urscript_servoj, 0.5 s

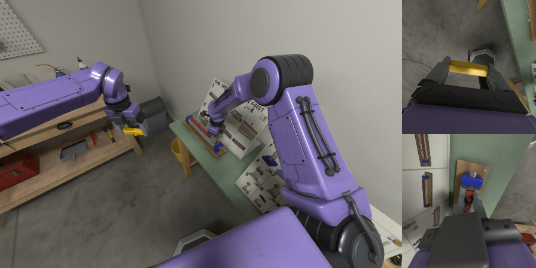R joints 127 4 1 90 7 -44 154, 544 -263 88, 0 0 -100, -62 78 0, 22. L joints 121 23 65 82 88 100 -5, 547 93 287, 0 1 -100, -43 -90 -1, 83. Torso joints 837. Base. Camera 123 -27 689, 61 -22 -76, -35 -94 0
servoj([2.2246, 0.0664, 0.0117, 1.5726, 0.1175, -0.7602, 2.6846]) # right
rq_move(194) # right
servoj([2.1058, 0.3985, 1.1258, 1.4308, 1.5427, 1.7469, -0.0899]) # left
rq_move(30) # left
set_torso([0.837])
set_base([0.000, 0.000, 0.0000])

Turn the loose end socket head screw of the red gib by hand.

servoj([2.2835, 0.0861, 0.0304, 1.6070, 0.0819, -0.7916, 2.6818]) # right
servoj([2.1065, 0.4010, 1.1261, 1.4352, 1.5422, 1.7457, -0.0874]) # left
rq_move(56) # left
set_base([0.000, 0.000, -0.0001])
